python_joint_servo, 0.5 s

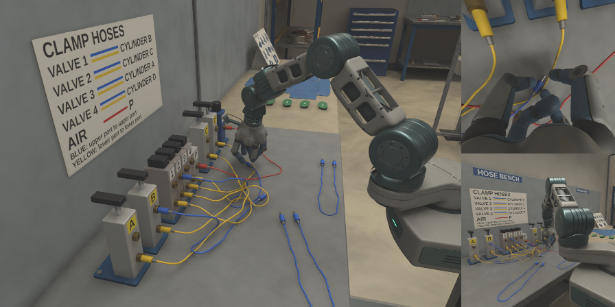R joints -33 64 41 88 8 38 111, 606 -204 34, 12 -20 -97, -85 -52 0, 17, tips 0 -18 158, 41 0 157, 0 18 158, 23 0 99. Torso joints 576. Base. Camera 407 831 606, 22 -86 -46, -97 -24 -1
arm.servo_j([-0.574, 1.122, 0.722, 1.533, 0.140, 0.666, 1.942])
arm.gripper.move(0.017)
arm.move_thumb(0.000, -0.018, 0.158)
arm.move_index(0.041, 0.000, 0.157)
arm.move_middle(0.000, 0.018, 0.158)
arm.move_ring(0.023, 0.000, 0.099)
torso.move(0.576)
base.move(0.000, 0.000, 0.000)

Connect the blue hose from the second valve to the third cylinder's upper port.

arm.servo_j([-0.486, 1.079, 0.678, 1.500, 0.035, 0.873, 1.787])
arm.move_thumb(0.000, -0.017, 0.157)
arm.move_index(0.040, 0.000, 0.158)
